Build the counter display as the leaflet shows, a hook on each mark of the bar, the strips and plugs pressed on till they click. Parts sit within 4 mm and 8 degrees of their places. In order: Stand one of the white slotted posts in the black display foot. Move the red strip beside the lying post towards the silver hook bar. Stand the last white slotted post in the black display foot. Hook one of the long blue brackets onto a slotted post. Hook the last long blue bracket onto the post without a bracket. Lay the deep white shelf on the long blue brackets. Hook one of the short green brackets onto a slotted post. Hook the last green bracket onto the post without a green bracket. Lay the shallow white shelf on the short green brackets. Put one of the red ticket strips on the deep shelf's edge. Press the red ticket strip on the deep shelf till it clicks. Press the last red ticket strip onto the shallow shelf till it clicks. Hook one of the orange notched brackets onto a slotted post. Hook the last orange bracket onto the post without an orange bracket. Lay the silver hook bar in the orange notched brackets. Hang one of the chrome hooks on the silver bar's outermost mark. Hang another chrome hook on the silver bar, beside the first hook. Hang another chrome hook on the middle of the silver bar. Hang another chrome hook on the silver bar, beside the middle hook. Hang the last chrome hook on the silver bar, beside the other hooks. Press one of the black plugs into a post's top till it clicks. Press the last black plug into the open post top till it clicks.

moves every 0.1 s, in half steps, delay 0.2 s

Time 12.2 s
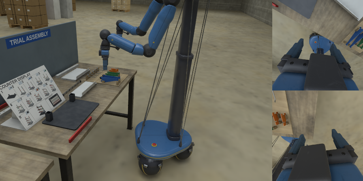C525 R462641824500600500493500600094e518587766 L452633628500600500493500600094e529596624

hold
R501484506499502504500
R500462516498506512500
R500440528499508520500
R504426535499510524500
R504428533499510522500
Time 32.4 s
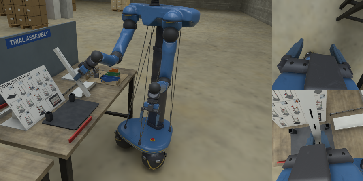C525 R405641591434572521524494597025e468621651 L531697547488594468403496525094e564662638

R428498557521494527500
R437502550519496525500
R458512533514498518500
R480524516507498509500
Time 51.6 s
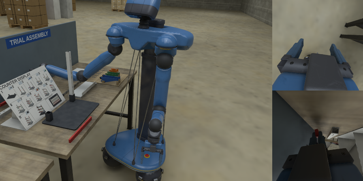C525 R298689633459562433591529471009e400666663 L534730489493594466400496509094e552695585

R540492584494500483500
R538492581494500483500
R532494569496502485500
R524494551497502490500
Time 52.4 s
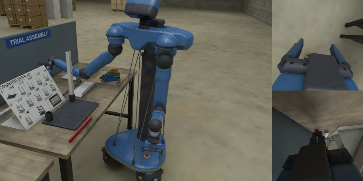C525 R311687660470565430595509469009e403666678 L534730489493594466400496509094e552695585

R500490500e498488502 L500490500e500490500
R500474500e500474500 L500474500e500474500
R500458500e498460500 L500458500e500462500
R500448500e498456500 L500450500e500458498
R500448500e498456500 L500448500e500458498
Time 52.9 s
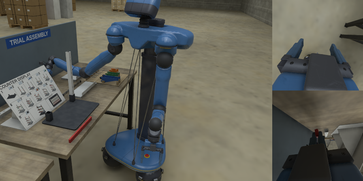C525 R311684660471564429595509469009e402663678 L534727489493594466400496509094e552692585

R500454500e500458500 L500454500e500458498
R500460500e500458500 L500462500e500458500
R500470500e502460500 L500472500e501458504
R502484500e502476498 L502486500e501474504
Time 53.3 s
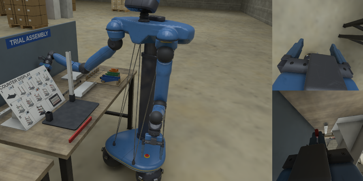C525 R311673660471565429595509469009e402653678 L534716489493594466400496509094e552683585

R502496500
hold
hold
hold
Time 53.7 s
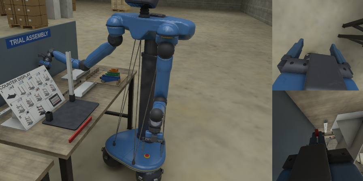C525 R311669660471564429595509469009e403648678 L534712489493594466400496509094e552677585

R522506517500502498500 L500498500
R544514536498504498500
R560520550496506498500
R569520557499506496500
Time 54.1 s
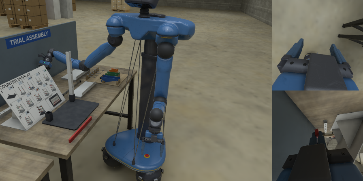C525 R313670662471565430594508468009e404649678 L534712489493594466400496509094e552677585

R573522558499508494500
R572524554497508494500
R573530548497508496500
R571534541499508496500
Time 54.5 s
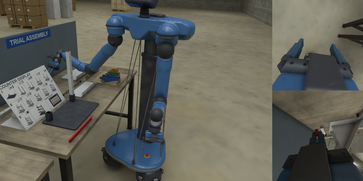C525 R327675674468565431593505463009e415658682 L534712489493594466400496509094e552677585

R570534533499508496500
R571534527498508498500
R570536519500508498500
R567534513500506498500
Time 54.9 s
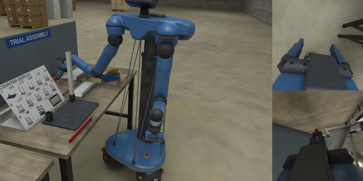C525 R343682683466565432590502457009e428665682 L534712489493594466400496509094e552677585

R547532508498504498500
R526534505
R510532503500502500500
R502526502
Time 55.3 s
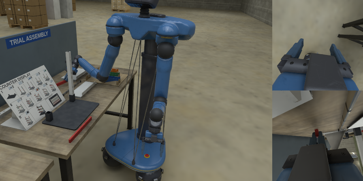C525 R357690686463565433588500452009e440671678 L534712489493594466400496509094e552677585

hold
R500502500
hold
hold
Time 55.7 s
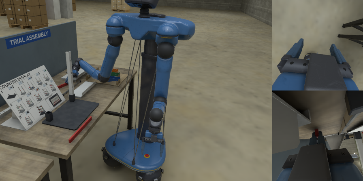C525 R358695687463565434587500451009e441672677 L534712489493594466400496509094e552677585

R498500500500500500538
hold
R500498500
hold
hold
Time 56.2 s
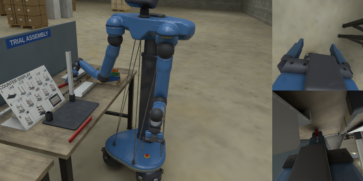C525 R358695687463565434587501451009e441672677 L534712489493594466400496509094e552677585

hold
hold
hold
R500488500
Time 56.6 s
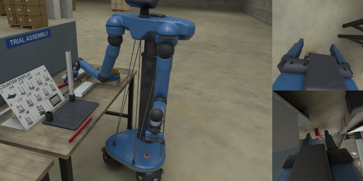C525 R358695687463565434587501451047e441672677 L534712489493594466400496509094e552677585

R500466500
R486456486500498500500
R462462463502494498500
R443472444504494499500
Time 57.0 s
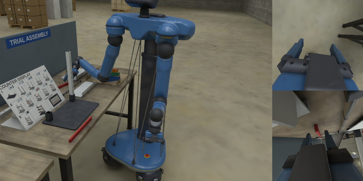C525 R358690686463565434587501451047e441671678 L534712489493594466400496509094e552677585

R432478435504494499500
R428480428504492499500
R428480428506492499500
R429484424506492499500
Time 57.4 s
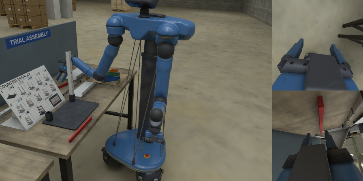C525 R345684674467567434590501456047e432669677 L534712489493594466400496509094e552677585

R434488419506492499500
R438494416506492499500
R445500412506492499500
R449506409504492497500
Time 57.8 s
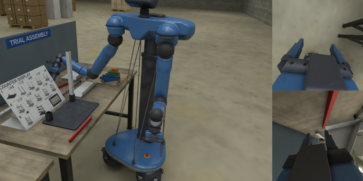C525 R330681656473571435593501462047e420663673 L534712489493594466400496509094e552677585

R451508407504490497500
R454508405506490499500
R455510408506492499500
R462508419506494499500
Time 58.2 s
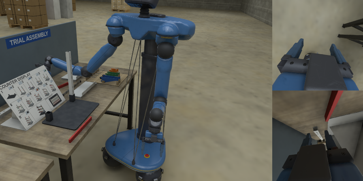C525 R318682636479574436595500469047e409657666 L534712489493594466400496509094e552677585

R468504435504494501500
R479500461502496500500
R490498485
hold
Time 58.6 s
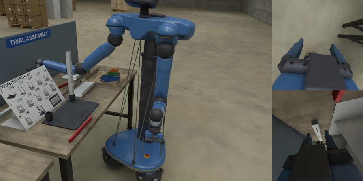C525 R310684619483577438597500474047e400648657 L534712489493594466400496509094e552677585

hold
hold
hold
R499522494
R496542485
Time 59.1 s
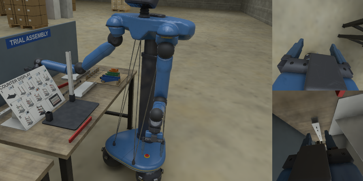C525 R310684618483577438597500474047e398647656 L534712489493594466400496509094e552677585

R494544483
R494536487
R497530490
R497524492
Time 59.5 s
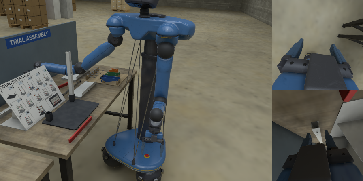C525 R309691616483577438597500474047e398646655 L534712489493594466400496509094e552677585

R499514496
hold
R500500500
hold
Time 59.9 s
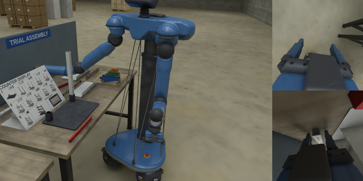C525 R308696614483577438597500474047e397645654 L534712489493594466400496509094e552677585

R500498500500500500460
R500498500500500500460
R500500500500500500460
R500500500500500500462
hold
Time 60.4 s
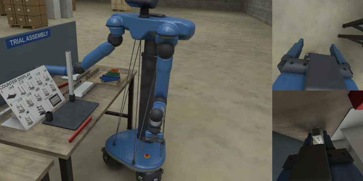C525 R308696614483577438597500474030e397645654 L534712489493594466400496509094e552677585

hold
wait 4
R507502525
R514500552
R519500571
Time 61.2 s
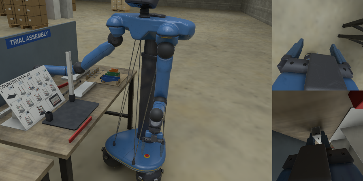C525 R308696614483577438597500474025e398646655 L534712489493594466400496509094e552677585

R520500577
R522500581
R522500579
R522500577
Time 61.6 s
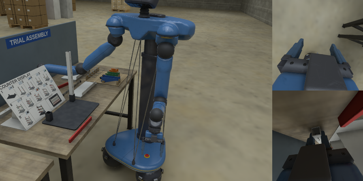C525 R312696627484577438597500475025e401649660 L534712489493594466400496509094e552677585

R522502579
R524502580
R524502580
R524502580
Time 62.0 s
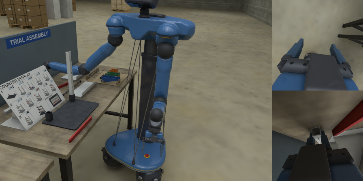C525 R316696644484577438597500475025e404652668 L534712489493594466400496509094e552677585

R522502581
R520500581
R518500579
R516500567
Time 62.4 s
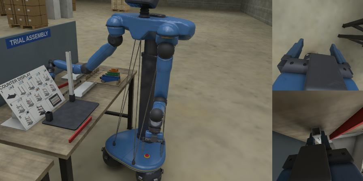C525 R322696661484577438597500475025e407653675 L534712489493594466400496509094e552677585

R512502550
R507502527
hold
hold
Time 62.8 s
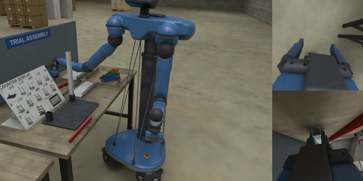C525 R325696676483576438597500475025e408652682 L534712489493594466400496509094e552677585

hold
R500502500502500500525
hold
hold
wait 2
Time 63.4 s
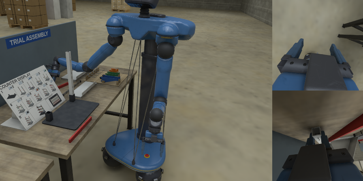C525 R326696677483577438597501475030e408652682 L534712489493594466400496509094e552677585

R498498498
R495488489
R493472475
R488466454
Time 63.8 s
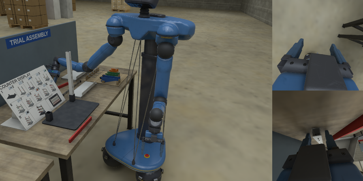C525 R325696677483577438597501475050e408652682 L534712489493594466400496509094e552677585

R480472433
R478482421
R477490414
R475496412498500500500
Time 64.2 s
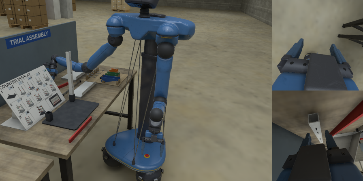C525 R323690667483577439597501475050e407653678 L534712489493594466400496509094e552677585

R477498410
R479498411
R479496413500500500500
R482494423
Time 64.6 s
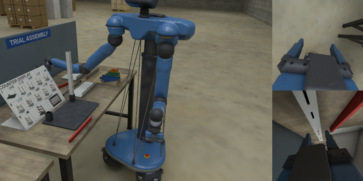C525 R317689648484577438597500475050e404652670 L534712489493594466400496509094e552677585

R485494442
R490496465
R496498485
hold
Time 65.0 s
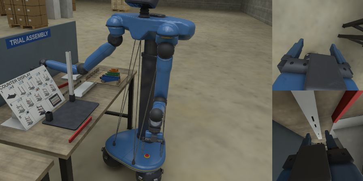C525 R313688631484577438597500475050e402650662 L534712489493594466400496509094e552677585

hold
hold
hold
R500498502500500498500
hold
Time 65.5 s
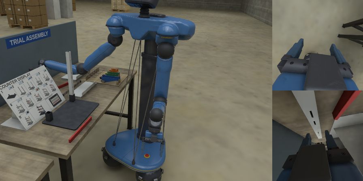C525 R313688629484577438597500475050e401650661 L534712489493594466400496509094e552677585

hold
hold
R499510494498500500500
R498522488
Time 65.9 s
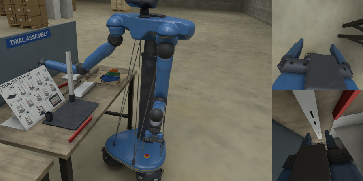C525 R313688630485577438597499475050e401649661 L534712489493594466400496509094e552677585

R498526488
R499524492500500498500
R499522494
R499520494
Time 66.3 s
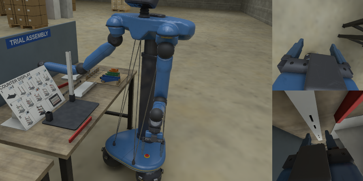C525 R312693628485577437597499475050e400649661 L534712489493594466400496509094e552677585

hold
hold
R500500500
hold
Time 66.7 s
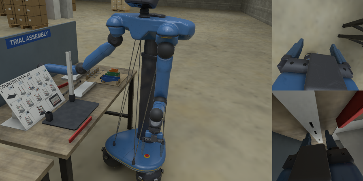C525 R312696627485577438597498475050e400648660 L534712489493594466400496509094e552677585

R500500500500500500460
R500500500500502500460
R500500500500502500460
hold
R500498500500498502460
hold
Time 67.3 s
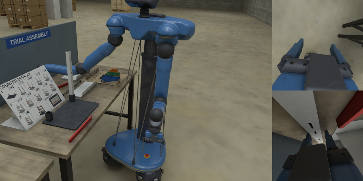C525 R312696627485577438597498474040e400649660 L534712489493594466400496509094e552677585

R500500500500500500500
hold
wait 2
R501480504
R502460512
